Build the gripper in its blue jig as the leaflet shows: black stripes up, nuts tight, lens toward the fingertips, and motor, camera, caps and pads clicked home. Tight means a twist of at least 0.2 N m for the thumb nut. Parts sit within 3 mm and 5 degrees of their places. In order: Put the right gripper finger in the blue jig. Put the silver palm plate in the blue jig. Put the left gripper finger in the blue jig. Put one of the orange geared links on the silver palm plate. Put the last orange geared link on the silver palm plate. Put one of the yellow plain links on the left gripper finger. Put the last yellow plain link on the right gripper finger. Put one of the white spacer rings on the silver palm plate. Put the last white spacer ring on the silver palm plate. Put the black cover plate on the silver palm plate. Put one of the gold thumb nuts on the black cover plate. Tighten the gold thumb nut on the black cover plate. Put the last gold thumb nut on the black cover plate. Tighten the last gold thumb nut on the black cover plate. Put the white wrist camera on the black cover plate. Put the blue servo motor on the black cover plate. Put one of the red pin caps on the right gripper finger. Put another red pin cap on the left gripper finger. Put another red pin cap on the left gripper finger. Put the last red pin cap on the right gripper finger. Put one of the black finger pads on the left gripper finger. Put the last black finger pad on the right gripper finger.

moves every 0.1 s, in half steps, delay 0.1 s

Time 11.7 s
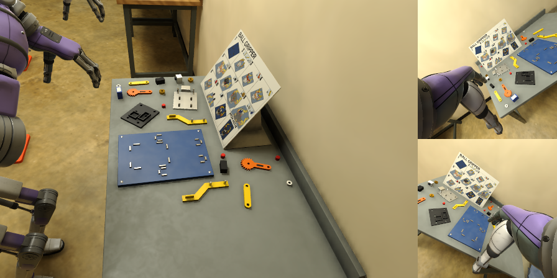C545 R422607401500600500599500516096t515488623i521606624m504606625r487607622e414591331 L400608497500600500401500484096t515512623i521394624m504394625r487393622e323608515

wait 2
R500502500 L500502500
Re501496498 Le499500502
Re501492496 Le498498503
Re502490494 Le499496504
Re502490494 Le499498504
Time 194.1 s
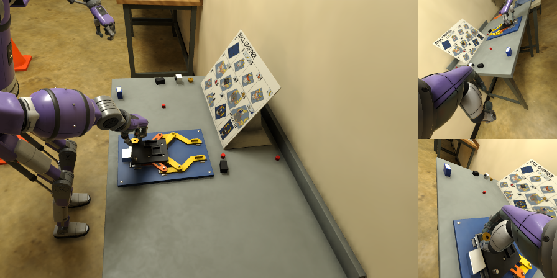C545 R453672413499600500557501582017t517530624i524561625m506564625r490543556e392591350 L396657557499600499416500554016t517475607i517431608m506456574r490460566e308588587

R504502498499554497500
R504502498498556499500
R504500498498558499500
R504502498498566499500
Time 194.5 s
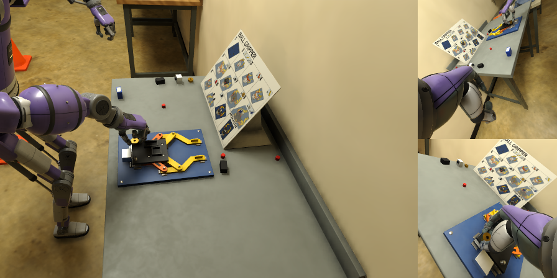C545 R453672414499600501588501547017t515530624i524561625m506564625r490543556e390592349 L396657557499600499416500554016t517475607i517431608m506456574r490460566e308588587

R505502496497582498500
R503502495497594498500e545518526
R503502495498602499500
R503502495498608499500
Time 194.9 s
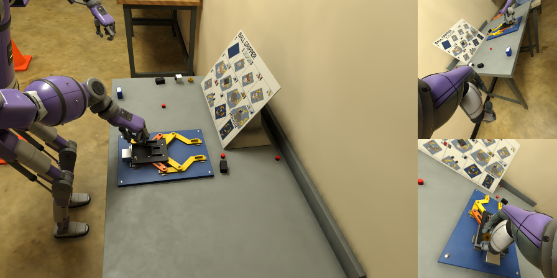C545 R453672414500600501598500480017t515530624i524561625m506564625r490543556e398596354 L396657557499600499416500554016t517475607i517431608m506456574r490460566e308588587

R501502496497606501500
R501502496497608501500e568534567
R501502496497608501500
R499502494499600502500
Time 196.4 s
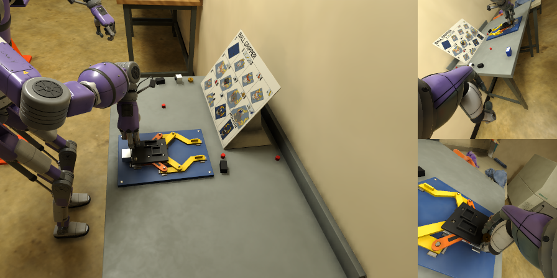C545 R454672413500600500513500401021t514527624i524561625m506565625r490543556e417607375 L396657557499600499416500554016t517475607i517431608m506456574r490460566e308588587

R499496502500462500500t500497500i500503500
R498494499500438500500t500498499
R499496497500414500500i500502500
R501500498502396501500t500501500i500503500m500501500r500498505e449464436
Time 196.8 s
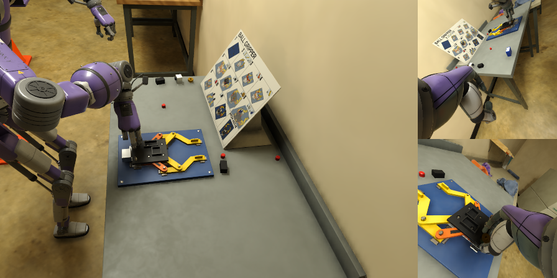C545 R453671413500600500548500412027t514524624i524565625m506567625r490543556e412604367 L396657557499600499416500554016t517475607i517431608m506456574r490460566e308588587

R500502500502386501500i500503500r500497506
R500500500501388498500r500498506
R500500500501384498500r500500505
R500500500502388501500i500501500
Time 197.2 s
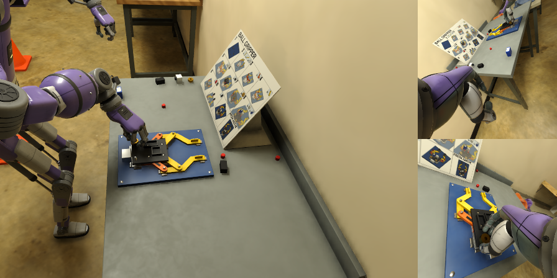C545 R454671413500600499595500468028t514525624i524568625m506568625r490540562e401598356 L396657557499600499416500554016t517475607i517431608m506456574r490460566e308588587

R500498500502404501500r500500502
R501498498503422499500r500500501
R501500498503430499500
R502500501503436499500r500500501
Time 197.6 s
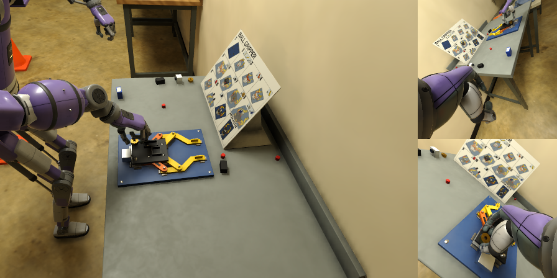C545 R453671413499600499592501540028t514525624i524569625m506568625r490540565e390592349 L396657557499600499416500554016t517475607i517431608m506456574r490460566e308588587

R503498499503442499500
R503498499500442500500e514488505
R503498499500442500500t501500500
R503498499500438500500
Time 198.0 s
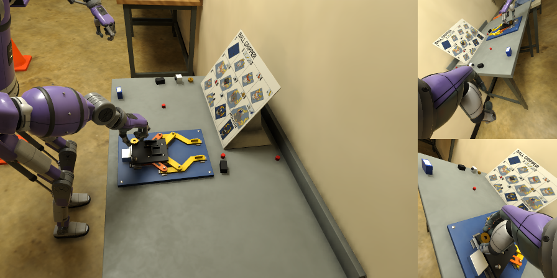C545 R453671413500600499565501576028t514525624i524569625m506568625r490540566e390591349 L396657557499600499416500554016t517475607i517431608m506456574r490460566e308588587

R500502500500432500500
R501500503500428500500e536518522
R501500503502416501500
R500500500502400501500
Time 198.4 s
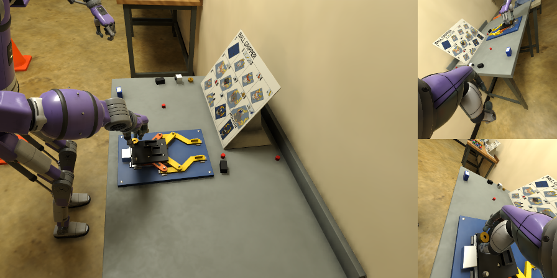C545 R454671413500600499521501598029t515525624i524569625m506568625r490540566e396592352 L396657557499600499416500554016t517475607i517431608m506456574r490460566e308588587

R500500500500388500500
R500500500498386499500
R498502499497386501500e570510571
R498502499497384501500
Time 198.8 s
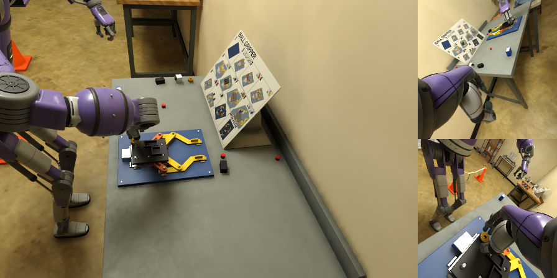C545 R454671413501600501435500576029t515525624i524569625m506568625r490540566e414598368 L396657557499600499416500554016t517475607i517431608m506456574r490460566e308588587

R501500498497386501500e554494570
R501500498496386499500
R503500499497392498500
R500502500496398499500e525490538
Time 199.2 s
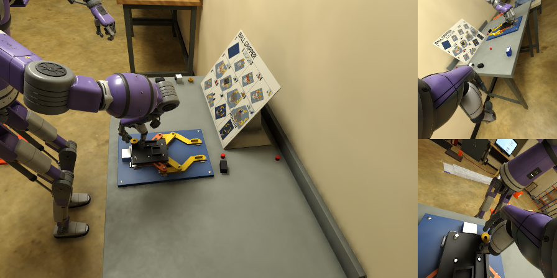C545 R454671413500600501400500500029t515525624i524569625m506568625r490540566e423597381 L396657557499600499416500554016t517475607i517431608m506456574r490460566e308587587

R501502498496418499500
R503506499498444499500
R503506499498470499500
R501504498498488499500
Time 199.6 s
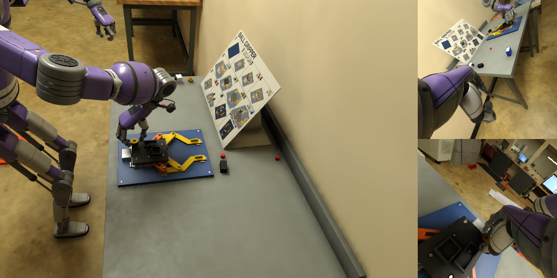C545 R454671413500600501413500451028t515526624i524569625m506568625r490540566e425596384 L396657557499600499416500554016t517475607i517431608m506456574r490460566e308587587

hold
R500500500t500499500
hold
Rt500504500i500496500m500495500
hold
